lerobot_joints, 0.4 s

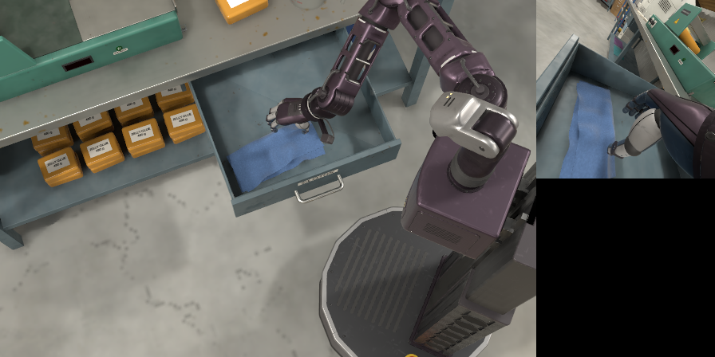R joints 77 46 -123 118 14 -52 93, 432 -118 820, 0 0 -100, 96 29 0, 57, tips 12 6 105, 17 73 106, 3 77 105, -11 78 102, -23 78 90. Torso joints 699. Camera 147 504 2571, 15 -27 -95, -91 -41 -3
{"j1.pos": 77.5, "j2.pos": 46.3, "j3.pos": -123.1, "j4.pos": 118.0, "j5.pos": 13.8, "j6.pos": -51.6, "j7.pos": 92.8, "grip.pos": 70, "thumb_x.pos": 12.3, "thumb_y.pos": 6.2, "thumb_z.pos": 104.9, "index_x.pos": 17.4, "index_y.pos": 73.3, "index_z.pos": 105.9, "middle_x.pos": 3.3, "middle_y.pos": 77.4, "middle_z.pos": 105.5, "ring_x.pos": -10.8, "ring_y.pos": 77.6, "ring_z.pos": 102.2, "little_x.pos": -23.5, "little_y.pos": 78.3, "little_z.pos": 90.4, "t1.pos": 699.1}

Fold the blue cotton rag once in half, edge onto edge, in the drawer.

{"j1.pos": 69.2, "j2.pos": 44.8, "j3.pos": -117.5, "j4.pos": 118.1, "j5.pos": 12.5, "j6.pos": -67.6, "j7.pos": 105.9, "grip.pos": 52, "thumb_x.pos": 12.2, "thumb_y.pos": 12.1, "thumb_z.pos": 104.9, "index_x.pos": 17.4, "index_y.pos": 67.1, "index_z.pos": 105.5, "middle_x.pos": 3.3, "middle_y.pos": 67.5, "middle_z.pos": 105.5, "ring_x.pos": -10.8, "ring_y.pos": 66.4, "ring_z.pos": 102.3, "little_x.pos": -23.5, "little_y.pos": 69.6, "little_z.pos": 91.9, "t1.pos": 699.1}
